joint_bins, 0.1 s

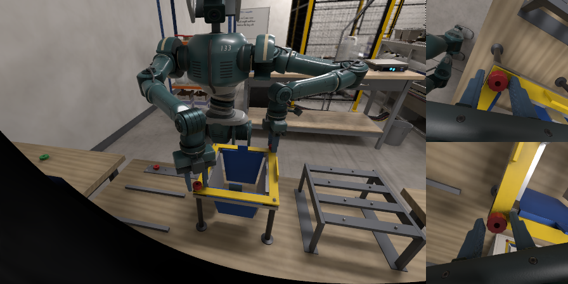R joints 83 -9 -92 41 -94 84 -163, 556 57 202, 0 0 -100, -55 83 0, 37. L joints 57 77 -73 138 -106 85 165, 291 278 202, 0 1 -100, 97 26 0, 38. Torso joints 490. Base. Camera 963 224 613, -83 -23 -52, -25 97 -4

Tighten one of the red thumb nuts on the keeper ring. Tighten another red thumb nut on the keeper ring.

128 129 128 129 128 128 129 49 128 128 128 128 128 128 128 48 128 128 128 128
